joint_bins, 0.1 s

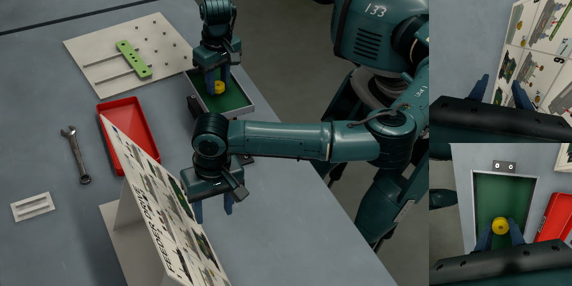R joints 101 41 -98 115 -83 85 -29, 396 -134 143, 0 0 -100, 97 23 0, 32. L joints 97 31 -97 65 -83 89 -61, 584 222 151, 0 -1 -100, 100 -8 0, 50. Torso joints 405. Base. Camera 933 973 1128, -31 -65 -69, -90 44 -2

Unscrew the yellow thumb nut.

126 128 131 128 127 130 84 0 128 128 128 128 128 128 128 117 128 128 128 128
